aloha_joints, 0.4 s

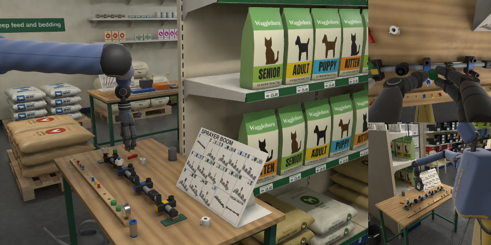R joints 72 85 -85 109 -84 -8 -107, 513 -671 1018, -9 -7 -99, -74 -66 12, 13, tips 0 -13 175, 15 22 178, -15 22 177. Torso joints 892. Base. Camera -946 -1318 1584, 93 23 -28, 24 -97 -1
[1.254, 1.478, -1.490, 1.902, -1.472, -0.138, -1.874, 0.08, 0.000, -0.013, 0.175, 0.015, 0.022, 0.178, -0.015, 0.022, 0.177, 0.892, 0.000, 0.000, 0.000]

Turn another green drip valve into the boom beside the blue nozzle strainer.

[1.264, 1.439, -1.590, 1.856, -1.390, -0.175, -1.954, 0.00, 0.000, -0.005, 0.172, 0.015, 0.014, 0.175, -0.015, 0.018, 0.176, 0.892, 0.000, 0.000, 0.000]
